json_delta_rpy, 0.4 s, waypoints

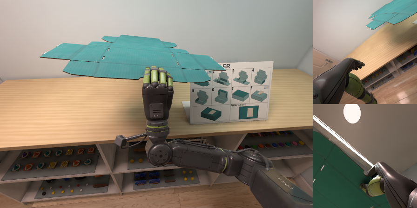R 465 -23 1206, 95 -4 31, -31 1 95, 0, tips 15 39 124, 20 51 126, 4 50 126, -13 49 121, -28 50 109. L 300 421 1233, 0 0 -100, -100 0 0, 96, tips 15 12 123, 21 -106 124, 4 -106 125, -13 -107 122, -28 -104 102. Base. Head -6 40. Camera 106 -7 1389, 76 -8 -64, -10 -100 0

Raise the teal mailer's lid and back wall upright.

{"right": {"position": {"x": 0.5, "y": -0.4, "z": 0.2}, "rotation": {"roll": 0.2, "pitch": -0.4, "yaw": 0.0}, "grip": 0.01, "thumb": {"thumb_x": 2.7, "thumb_y": 31.9, "thumb_z": -15.9}, "index": {"index_x": -1.0, "index_y": -21.0, "index_z": -10.0}, "middle": {"middle_x": 0.5, "middle_y": -8.0, "middle_z": -4.3}, "ring": {"ring_x": 0.5, "ring_y": -2.4, "ring_z": -1.1}, "little": {"little_x": 0.2, "little_y": -0.4, "little_z": -0.2}}, "left": {"position": {"x": 0.5, "y": -0.3, "z": -0.1}}, "base": {"forward": 8.1, "left": 106.8, "turn_left": 0.0}, "head": {"pan": -0.1, "tilt": 0.0}}
